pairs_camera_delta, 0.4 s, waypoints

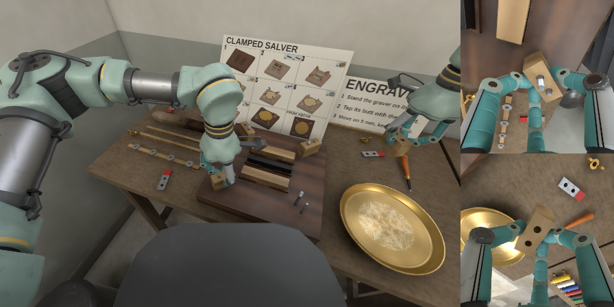R 434 -36 480, 0 66 76, 100 -6 6, 18, tips 0 -24 147, 7 11 142, -5 11 142. L -21 56 503, 1 69 72, 41 65 -64, 17, tips 0 27 146, 7 -9 142, -7 -9 142. Base. Head 0 49. Camera 1289, 0 -66 -75

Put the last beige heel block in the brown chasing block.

R: position x=+0 y=+0 z=+0 rotation rx=-0.3 ry=+0.6 rz=+0.2 grip=-15 thumb thumb_x=+0 thumb_y=+23 thumb_z=-10 index index_x=-6 index_y=-16 index_z=-7 middle middle_x=+5 middle_y=-17 middle_z=-7 | L: position x=+0 y=+2 z=+2 rotation rx=-0.1 ry=+0.0 rz=+0.0 grip=+2 thumb thumb_x=+0 thumb_y=+2 thumb_z=+0 index index_x=+1 index_y=-1 index_z=+0 middle middle_x=-1 middle_y=-1 middle_z=+0 | base forward=+0 left=+0 turn_left=+0.1
